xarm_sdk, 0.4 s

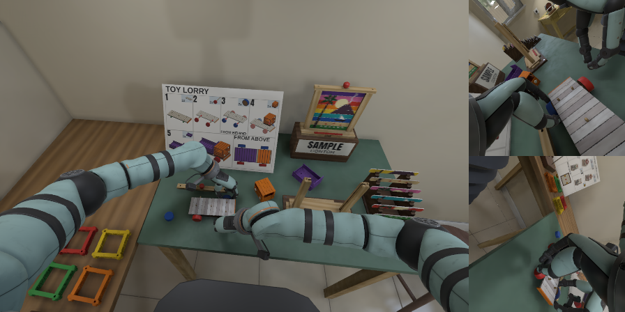R 334 57 46, 34 2 -94, -6 100 0, 3, tips 12 31 105, 17 47 105, 3 47 106. L 444 70 28, -13 0 -99, -4 100 0, 19, tips 12 -17 105, 12 -59 105, 6 -38 53. Base. Head 6 49. Camera 86 8 686, 63 7 -77, 10 -100 0
right.set_servo_cartesian([334.4, 57.1, 45.6, -179.9, 20.0, -176.6])
right.set_gripper_position(33)
right.move_thumb(12.3, 31.2, 104.7)
right.move_index(17.3, 46.8, 105.1)
right.move_middle(3.4, 47.1, 105.7)
left.set_servo_cartesian([444.4, 70.0, 28.5, 179.8, -7.2, -177.7])
left.set_gripper_position(198)
left.move_thumb(12.1, -17.4, 104.7)
left.move_index(12.4, -59.4, 105.2)
left.move_middle(5.7, -38.1, 52.7)
base.move(0.0, 0.0, 0.0)
head.move(5.7, 48.6)

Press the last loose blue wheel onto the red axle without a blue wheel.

right.set_servo_cartesian([334.2, 56.9, 48.2, -179.9, 19.9, -176.6])
right.set_gripper_position(29)
right.move_thumb(12.2, 31.3, 104.7)
right.move_index(17.1, 47.2, 105.5)
right.move_middle(3.3, 47.4, 105.0)
left.set_servo_cartesian([441.3, 105.5, 88.5, 179.7, -6.7, -177.7])
left.set_gripper_position(320)
left.move_thumb(12.1, -9.4, 104.7)
left.move_index(12.4, -68.4, 105.3)
left.move_middle(5.7, -36.7, 60.0)
base.move(0.0, 0.1, 0.0)
head.move(5.8, 48.7)
